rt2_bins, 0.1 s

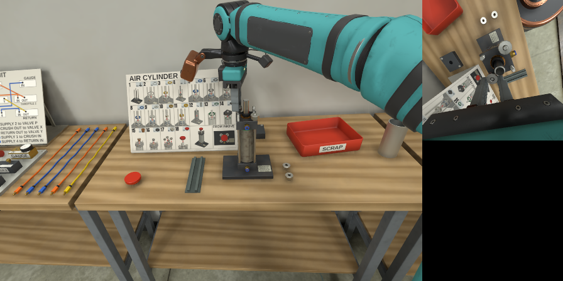R 610 158 226, 0 0 -100, -90 43 0, 22. Base. Camera -18 317 539, 83 -10 -56, -17 -98 -9

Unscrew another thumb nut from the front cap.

0 128 128 128 128 128 128 216 128 128 128
